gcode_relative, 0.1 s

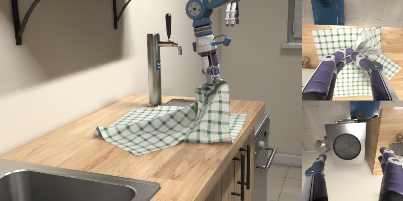R 533 -234 1226, 0 0 -100, 0 100 0, 126, tips 0 -75 146, 12 74 147, -12 74 147. L 455 397 1075, -18 2 -98, 2 100 2, 0, tips 0 6 146, 12 -6 147, -12 -6 148. Camera 76 1709 1340, 40 -88 -23, -91 -41 -4

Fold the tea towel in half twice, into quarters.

T2 G91 G1 X-3.1 Y-13.9 Z-8.2 A-0.5 B-0.4 C-1.9 S0.0
